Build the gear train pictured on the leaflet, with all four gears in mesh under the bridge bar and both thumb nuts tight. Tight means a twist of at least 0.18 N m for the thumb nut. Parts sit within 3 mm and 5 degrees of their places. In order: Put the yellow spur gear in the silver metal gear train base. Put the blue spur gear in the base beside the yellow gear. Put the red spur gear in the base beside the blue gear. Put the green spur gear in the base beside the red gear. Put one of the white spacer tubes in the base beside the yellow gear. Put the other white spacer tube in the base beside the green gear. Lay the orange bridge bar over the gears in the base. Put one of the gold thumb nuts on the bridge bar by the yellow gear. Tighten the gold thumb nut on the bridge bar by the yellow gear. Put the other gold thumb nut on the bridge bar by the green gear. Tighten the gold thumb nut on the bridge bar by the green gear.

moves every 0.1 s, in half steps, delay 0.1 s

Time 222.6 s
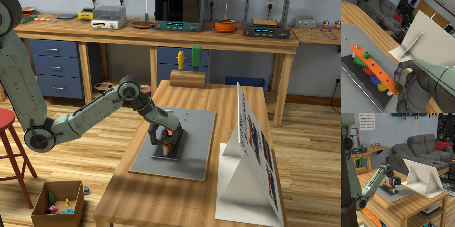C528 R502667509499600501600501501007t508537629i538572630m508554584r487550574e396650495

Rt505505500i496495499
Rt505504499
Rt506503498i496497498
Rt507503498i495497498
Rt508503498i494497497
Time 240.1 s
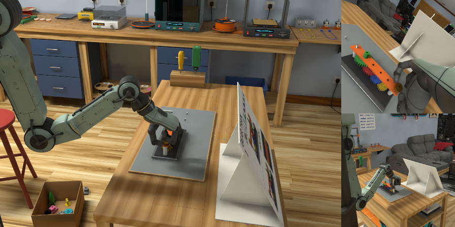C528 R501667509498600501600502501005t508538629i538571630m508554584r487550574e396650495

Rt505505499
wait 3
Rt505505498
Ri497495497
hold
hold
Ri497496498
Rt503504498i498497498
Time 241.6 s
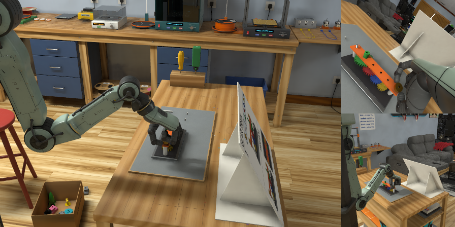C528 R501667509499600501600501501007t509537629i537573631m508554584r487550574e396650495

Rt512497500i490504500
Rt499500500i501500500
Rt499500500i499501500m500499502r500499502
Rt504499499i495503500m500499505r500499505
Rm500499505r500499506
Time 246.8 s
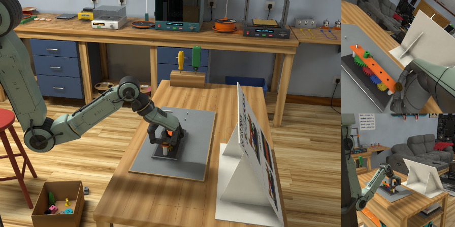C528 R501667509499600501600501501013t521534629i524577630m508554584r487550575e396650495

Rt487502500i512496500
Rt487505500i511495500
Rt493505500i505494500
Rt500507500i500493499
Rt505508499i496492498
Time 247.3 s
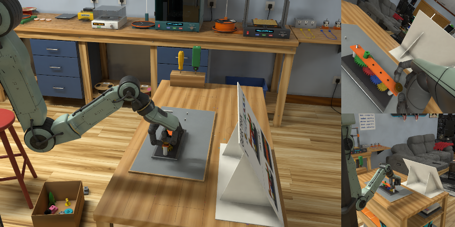C528 R502667509499600501600501501008t507537629i538574630m508554584r487550575e396650495

Rt506508498i496493497
Rt506505499i496495498
Rt506504498i495496498
Rt507503498i495497498
Rt508503498i495497498
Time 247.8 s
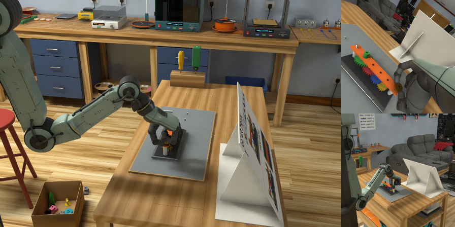C528 R501667509499600501600501501003t510540629i535570630m508554584r487550575e396650495

Rt509503498i495497498
Rt509504497i494497497
Rt509504497i494496497
Rt508505497
R501500502i498495498
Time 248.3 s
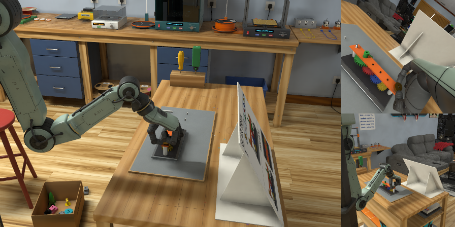C528 R501667508499600501600501501008t518537629i526574630m508554584r487550575e396650495

Rt503498499i499503500
Rt502497499i500505500
Rt500497499i502505500
Rt495499500i506502500
Rt489501500i511498500
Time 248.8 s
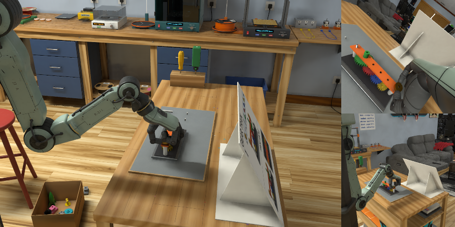C528 R501667509499600501600501501014t522533628i524579630m508554584r487550575e396650495

Rt486504500i512494500
Rt490505500i508494500
Rt498506500i502494500
Rt504507499i497493498
Rt506508499i495492498
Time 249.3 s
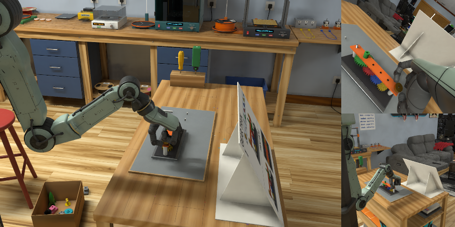C528 R502667509499600501600501501006t507538629i538573630m508554584r487550575e396650495

Rt506505499
Ri496496498
Rt506503498i495496497
Rt508503498i495497497
Rt509503498i495497498
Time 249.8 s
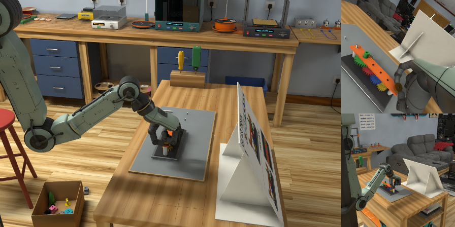C528 R502667509499600501600501501003t510540629i534570630m508554584r487550575e396650495

Rt509504498i494497498
Rt509504498i494496498
Rt508505497
Rt507505497i497495497
Rt503499499i498502500
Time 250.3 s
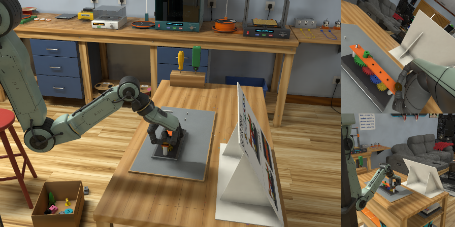C528 R501667508499600501600501501008t519536630i526574631m508554584r487550575e396650495

Rt502497499i499505500
Rt501497499i501505500
Rt497498500i504503500
Rt491500500i509499500
Rt487503500i513495500
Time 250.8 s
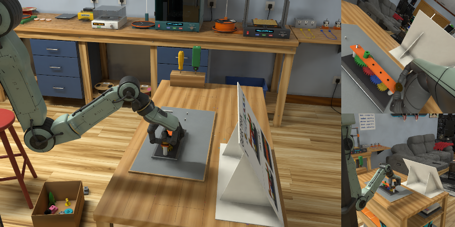C528 R502667509499600501600501501015t521533629i525579630m508554584r487550575e396650495

Rt488504500i510494500
Rt494506500i504494500
Rt501507499i498493498
Rt506509498i496492497
Rt507506499i496494498
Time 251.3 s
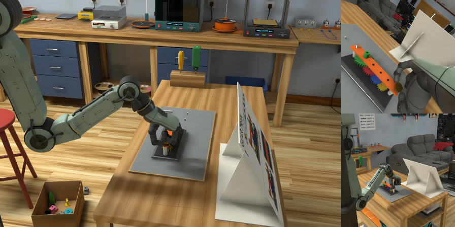C528 R502667509499600501600501501006t507538629i538572631m508554584r487550575e396650495

Rt506504499
Rt506503499i496496498
Rt507503498i495496497
Rt508503498i494497497
Rt509503498i494497498
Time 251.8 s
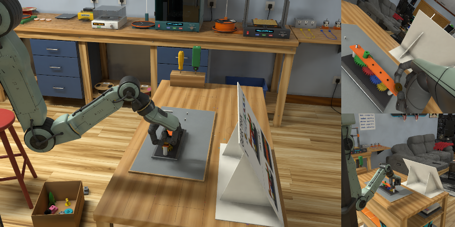C528 R502667509499600501600501501004t511539629i534571630m508554584r487550575e396650495

Rt509504498i494497498
Rt509504497i495496497
Ri496495497
Rt503498500i497501500
Ri499503500
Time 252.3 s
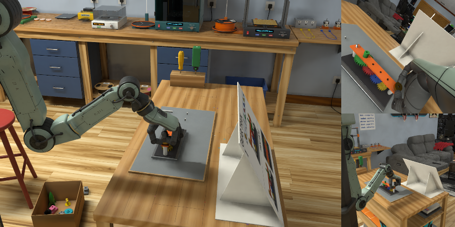C528 R501667508498600501600502501008t521536629i525574630m508554584r487550575e396650495

Rt501497499i500505500
Rt499498499i503504500
Rt494499499i508501500
Rt488502500i512497500
Rt487504500i512494500
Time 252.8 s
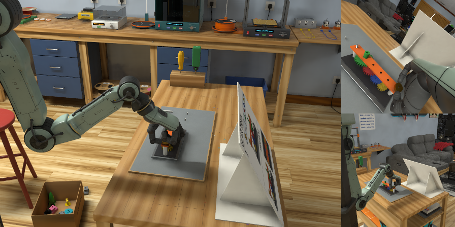C528 R502667509499600501600501501015t519533629i527579630m508554584r487550575e396650495

Rt491505500i506494500
Rt498506500i500493499
Rt504508499i496492498
Rt506508499i495492498
Rt506505499i496495498
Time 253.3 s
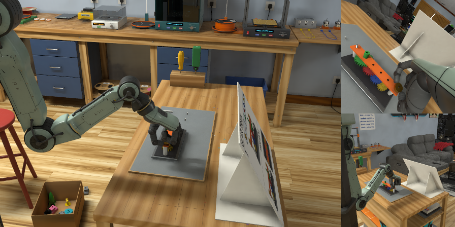C528 R502667509499600501600501501004t507539629i537571630m508554584r487550575e396650495

Rt506503499i496496498
Rt507503498i496497497
Rt508503498i495497498
Rt508503498i494497498
Rt509504498i494497498
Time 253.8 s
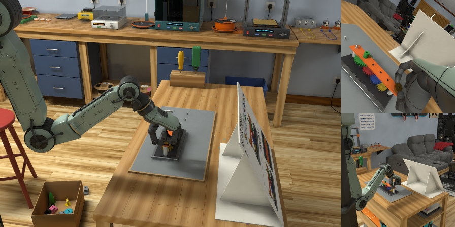C528 R502667509498600501600501501004t512539629i534571630m508554584r487550575e396650495

Rt509504497i495497497
Rt508505497i496496497
hold
Rt502498499i498502500
Rt501497499i499505500
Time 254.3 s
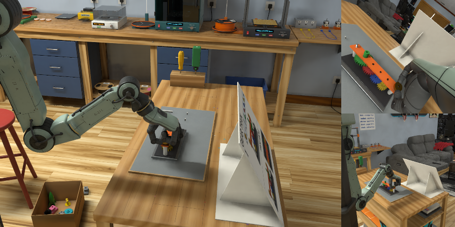C528 R501667508498600501600502501008t521536629i525574630m508554584r487550575e396650495

Rt500497499i501505500
Rt496499500i505503500
R500500500t490501500i510499500
Rt486503500i512495500
Rt489504500i509494500
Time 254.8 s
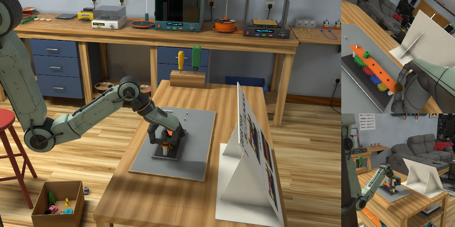C528 R502667509499600501600501501014t519533629i527579630m508554584r487550575e396650495

Rt496505500i503494500
Rt503507499i498493498
Rt506509499i496492498
Rt506506499i496494498
Rt505504499
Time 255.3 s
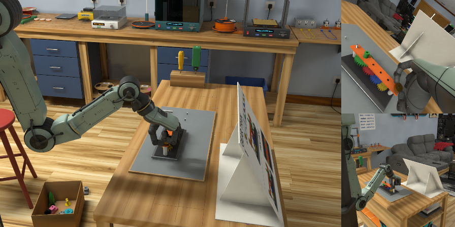C528 R501667509498600501600502501002t509541628i536569630m508554584r487550575e396650495

Rt506503499i496497498
Rt507503498i495497497
Rt508503498i494497498
Rt508503498i494497498
Rt508504498i494497498
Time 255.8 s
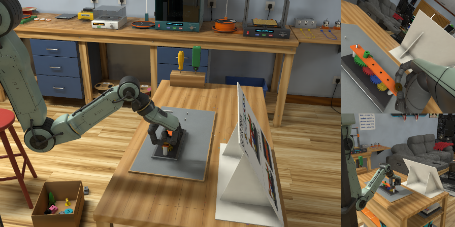C528 R501667509499600501600501501005t513539629i533571630m508554584r487550575e396650495

Rt508504497
Rt507505497i497495497
Rt504498500i498501500
Rt502497500i499504500
Rt501497499i500505500
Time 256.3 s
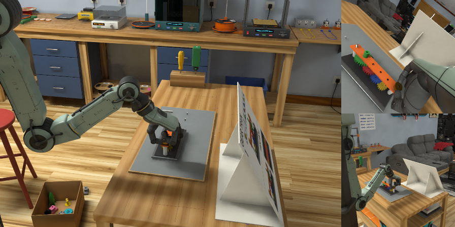C528 R501667509499600501600501501009t521536629i524574630m508554584r487550575e396650495

Rt498498499i503504500
Rt492500500i508500500
Rt487502500i512496500
Rt487504500i511494500
Rt493505500i506494500
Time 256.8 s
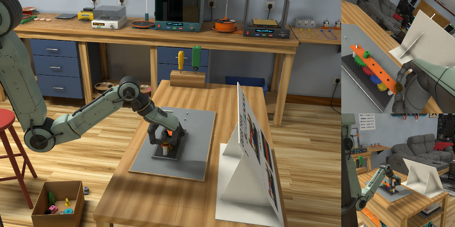C528 R501667509499600501600501501013t514533629i533578631m508554584r487550575e396650495

Rt500507500i500494499
Rt505508499i496492498
Rt506508498i495493497
Rt505504499
Rt506503499i496497498
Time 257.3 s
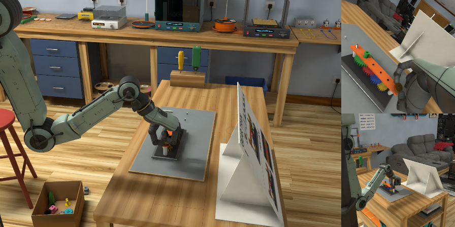C528 R501667509498600501600501501001t509541629i537569630m508554584r487550575e396650495

Rt506503498i495497498
Rt508503498i495497498
Rt508503498i494497498
Rt509503497i495497497
Rt509504497i495497497
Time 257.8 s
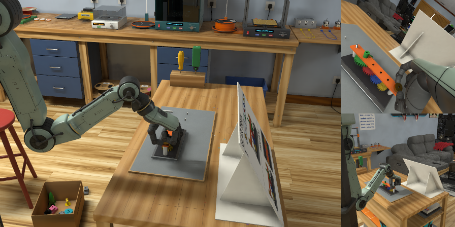C528 R501667509499600501600501501005t513538629i532571631m508554584r487550575e396650495

Ri496496497
Rt506505498
Rt502498499i498503500
Rt501496499i500505500
Rt499497499i501505500
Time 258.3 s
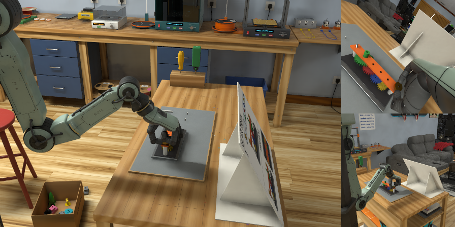C528 R501667509499600501600501501009t522536629i524574630m508554584r487550575e396650495

Rt494499500i506502500
Rt489502500i511498500
Rt487504500i513495500
Rt491505500i508494500
Rt497506500i502494500
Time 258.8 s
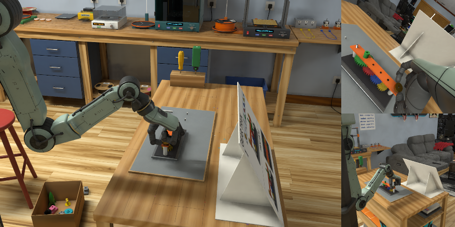C528 R501667509499600501600501501013t513534629i533578630m508554584r487550575e396650495

Rt503507499i497492498
Rt505508499i495492498
Rt506505499
Ri496496498
Rt506503499i496497498
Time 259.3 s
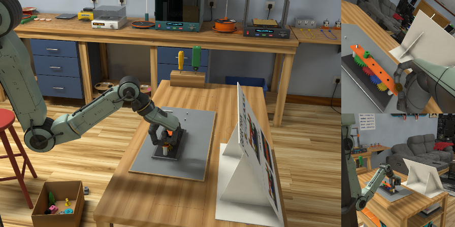C528 R501667509499600501600501501001t510541629i536569630m508554584r487550575e396650495

Rt507502498i495497497
Rt508502498i494498498
Rt509503498i494497498
Rt509504498i495497498
Rt508504498i496496498
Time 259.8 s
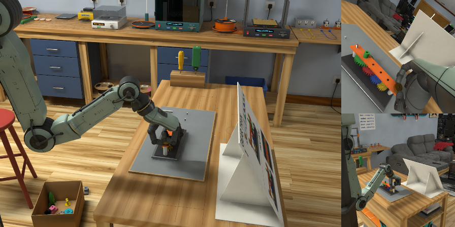C528 R501667509498600501600502501006t514538629i530572630m508554584r487550575e396650495

Rt507505497i497495498
Rt503498499i498502500
Rt502497499i499505500
Ri500505500
Rt497499500i504503500
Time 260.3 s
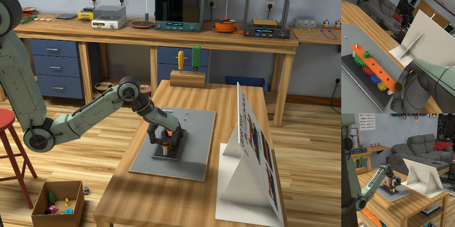C528 R501667509499600501600501501012t522534629i524576630m508554584r487550575e396650495

Rt490500500i509499500
Rt486502500i513496500
Rt487504500i510495500
Rt494506500i504494500
Rt502507499i499493498
